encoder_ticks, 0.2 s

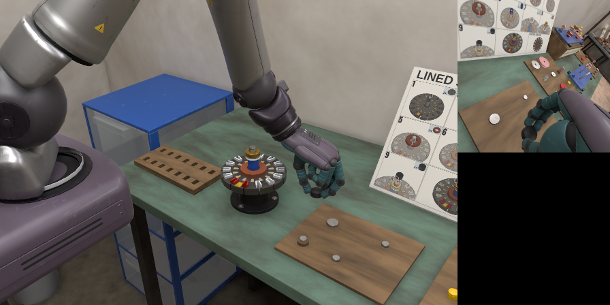R joints 38 46 26 115 76 -43 -42, 477 -196 126, 0 0 -100, 42 -91 0, 16, tips 14 31 124, 24 61 125, 6 63 125, -10 41 57, -22 41 52. Torso joints 826. Base. Camera -128 -538 592, 64 60 -48, 66 -75 -6
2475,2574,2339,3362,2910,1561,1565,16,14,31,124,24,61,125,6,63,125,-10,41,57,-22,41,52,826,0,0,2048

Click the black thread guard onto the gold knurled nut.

2411,2526,2394,3370,3036,1500,1529,1,17,48,118,22,52,122,6,55,122,-10,43,56,-21,42,51,826,0,0,2048
